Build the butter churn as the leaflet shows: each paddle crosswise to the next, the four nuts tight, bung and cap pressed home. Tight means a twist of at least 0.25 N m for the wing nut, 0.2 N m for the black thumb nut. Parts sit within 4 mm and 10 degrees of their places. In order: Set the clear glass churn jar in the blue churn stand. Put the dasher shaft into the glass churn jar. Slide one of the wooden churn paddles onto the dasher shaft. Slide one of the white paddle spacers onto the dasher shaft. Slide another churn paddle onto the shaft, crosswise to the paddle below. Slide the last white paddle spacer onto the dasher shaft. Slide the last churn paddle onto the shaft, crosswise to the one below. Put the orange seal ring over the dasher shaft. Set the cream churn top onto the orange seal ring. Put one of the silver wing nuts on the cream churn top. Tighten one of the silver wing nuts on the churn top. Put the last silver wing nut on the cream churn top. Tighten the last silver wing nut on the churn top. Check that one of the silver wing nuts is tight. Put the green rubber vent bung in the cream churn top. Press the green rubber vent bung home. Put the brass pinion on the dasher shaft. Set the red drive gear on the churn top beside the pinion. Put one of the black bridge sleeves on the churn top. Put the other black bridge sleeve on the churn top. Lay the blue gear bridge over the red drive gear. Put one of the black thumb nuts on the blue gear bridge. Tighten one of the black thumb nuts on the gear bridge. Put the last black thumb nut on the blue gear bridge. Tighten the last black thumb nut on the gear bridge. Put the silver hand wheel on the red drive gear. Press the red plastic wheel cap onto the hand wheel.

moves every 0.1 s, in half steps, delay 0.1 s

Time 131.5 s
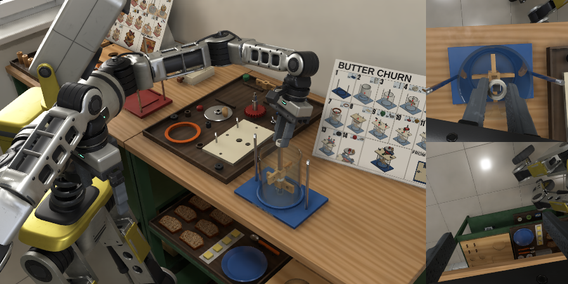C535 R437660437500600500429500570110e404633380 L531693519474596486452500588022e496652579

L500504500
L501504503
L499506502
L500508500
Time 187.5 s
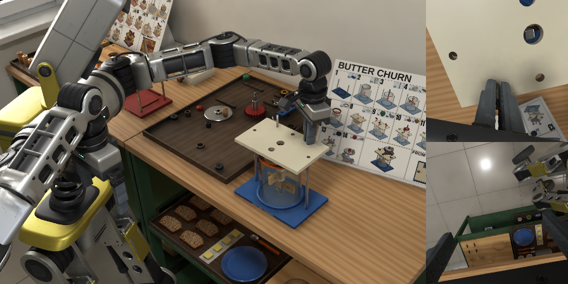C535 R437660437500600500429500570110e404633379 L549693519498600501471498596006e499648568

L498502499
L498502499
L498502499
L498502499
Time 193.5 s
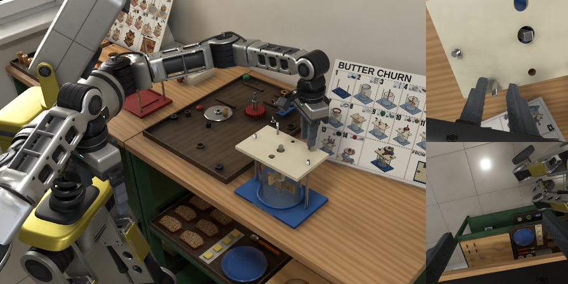C535 R437660437500600500429500570110e404633379 L548689521498600500471499596028e499647571

L481474559500504500505
L476492572500504500500
L475500580500506500506
L472504583500508500500e464504574
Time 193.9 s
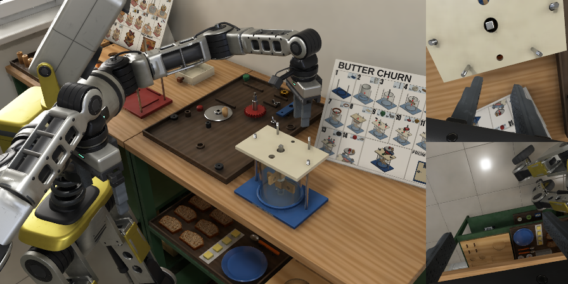C535 R437660437500600500429500570110e404633379 L544684535499600500474500597043e494647585

L470506583501506498505
L470508583501506498500
L472510581500506500503
L479514582500506500500
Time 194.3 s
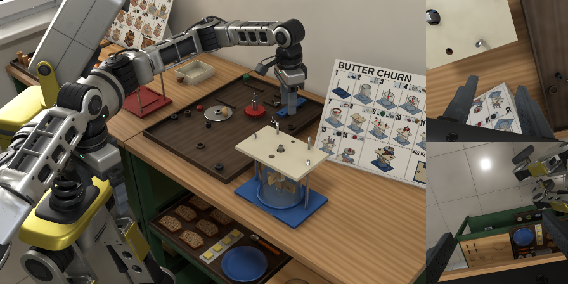C535 R437660437500600500429500570110e404633379 L538685553501600500479500598051e484649601

L485522582502506501500
L492534580501504503500
L496544575499504502500
L494548574500506500500
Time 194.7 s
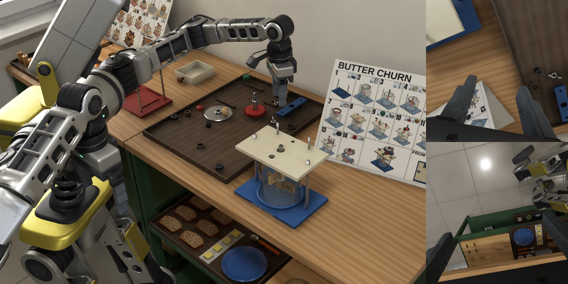C535 R437660437500600500429500570110e404632379 L535691571500600500483500599051e475652610

L492548576500506500503
L492550574500506500500
L494552570
L497550567502504501500
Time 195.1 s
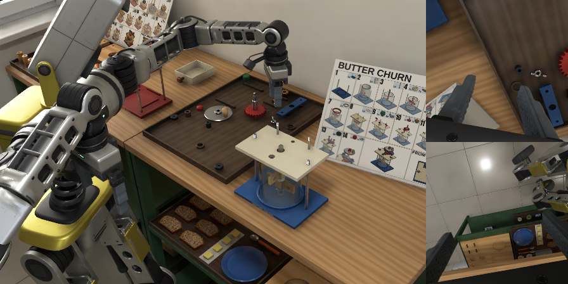C535 R437660437500600500429500570110e404632379 L534702588500600500488500599054e467654616

L499548566502506501500
L499550566501506498500
L500550564501504498505
L500548553500504500500
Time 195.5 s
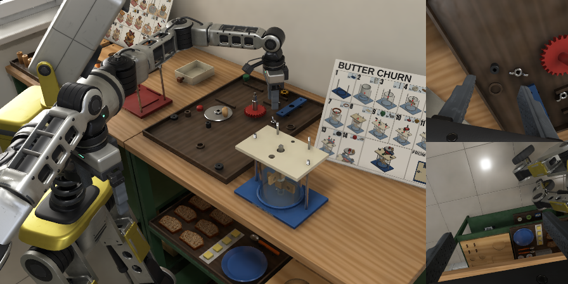C535 R437660437500600500429500570110e404632379 L533714603500600500492500600054e463655618

L503546537
L504544523
L502540511501500498505
L500532506501500498505
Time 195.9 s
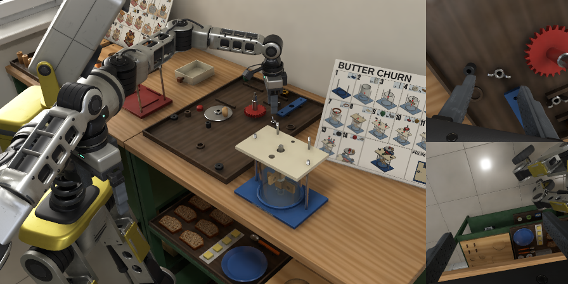C535 R437660437500600500429500570110e404632379 L534724610500600500493500600055e463656618

L499524502500500500497
hold
L500504500
L500500500
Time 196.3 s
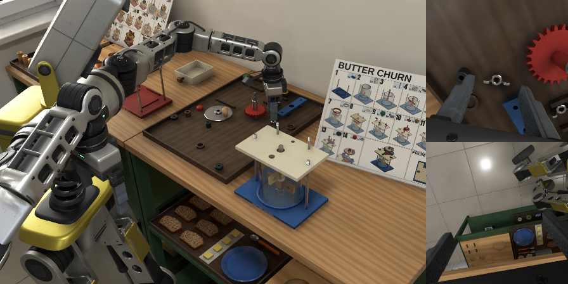C535 R437660437500600500429500570110e404632379 L534728611500600500493500600056e464657618

hold
L500500500
L500504500500494500503
L500508500500490500500
L500510500500488500494
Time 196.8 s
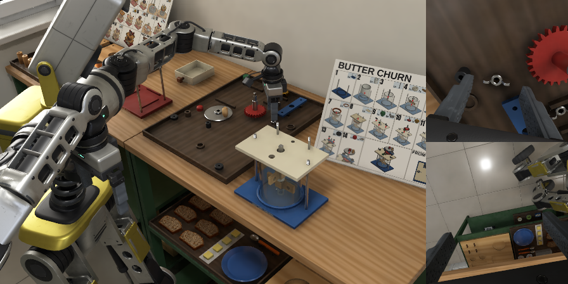C535 R437660437500600500429500570110e404632379 L534729611500600500489500599059e464657618

L502512501500488500500
L502512501500488500500
L500510500500490500500
L500510500
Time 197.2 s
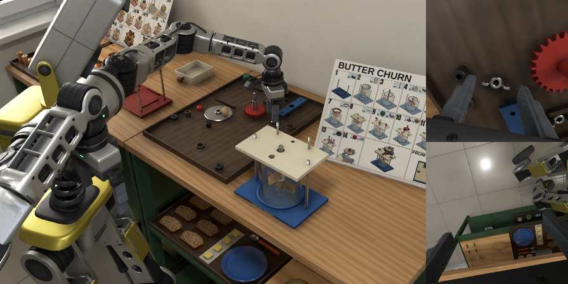C535 R437660437500600500429500570110e404632379 L534732611500600500481500598053e465658617

L500512500
L499512502
L499512502
L498510499
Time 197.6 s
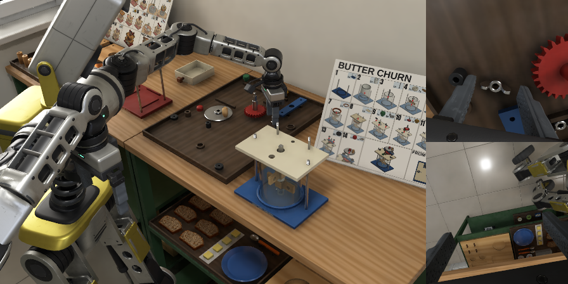C535 R437660437500600500429500570110e404632379 L534734611500600500480500598053e465658617

L498510499
L500510500
L500508500
L500504500
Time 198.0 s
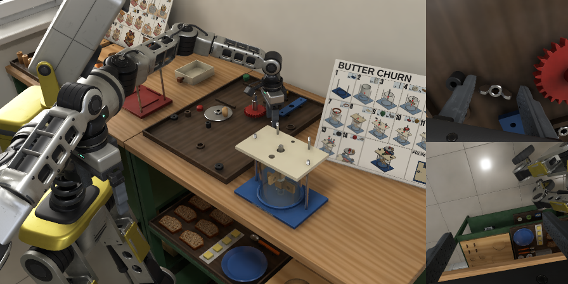C535 R437660437500600500429500570110e404632379 L534736611500600500480500598053e465659617

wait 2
L502500501500500500503
L504500501500500500495
L504502499
L504502499
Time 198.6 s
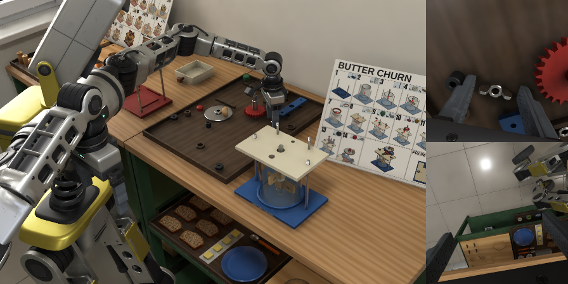C535 R437660437500600500429500570110e404632379 L534736611500600500480500598048e466659616

hold
hold
L500500500500500500495
hold
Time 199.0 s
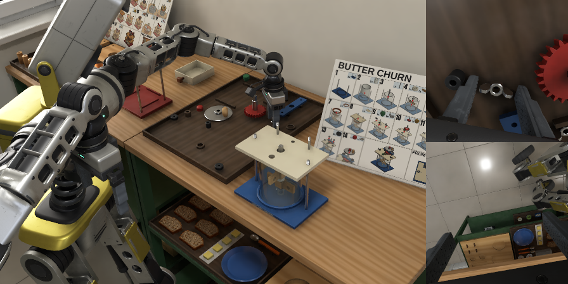C535 R437660437500600500429500570110e404632379 L535737611500600500480500598043e466659616

L500500500500500500495
hold
L500500500500500500495
hold
L500500500500500500495
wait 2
L500480500500500500504
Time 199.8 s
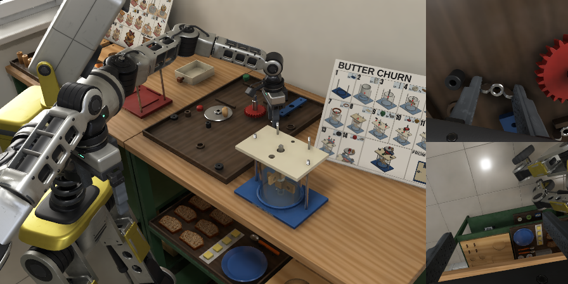C535 R437660437500600500429500570110e404632379 L535737611500600500480500598039e466659616

L500458500
L500436500
L500422500
L496420492500498500500
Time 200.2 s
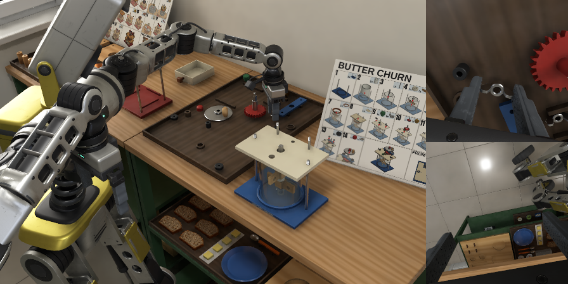C535 R437660437500600500429500570110e404632379 L535726611500600500480500598039e464657618

L493428485500494500500
L490440475500484500500
L489452466499474502500
L490462458499470502500
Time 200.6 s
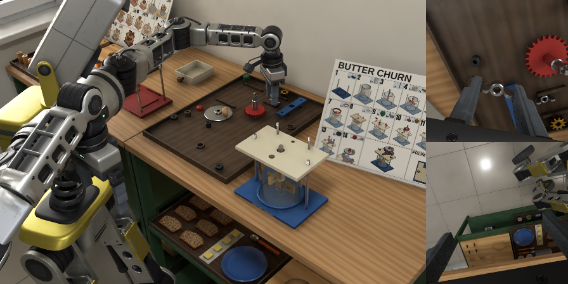C535 R437660437500600500429500570110e404632379 L533711607501600501472500596039e462655619

L490466452500468500500
L487466448500468500500
L487466448500468500500
L487468448497468501500
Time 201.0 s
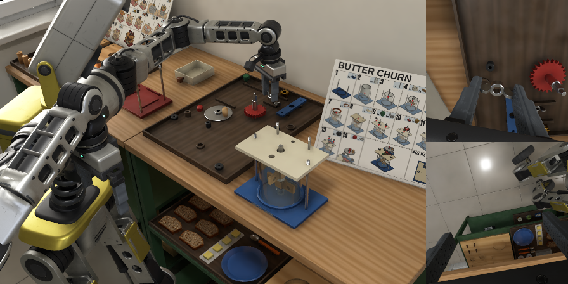C535 R437660437500600500429500570110e404632379 L530703596500600501449500586039e462654619

L488470451497470501500
L487468453500470500500
L485466452500468500500
L485466454500468500500
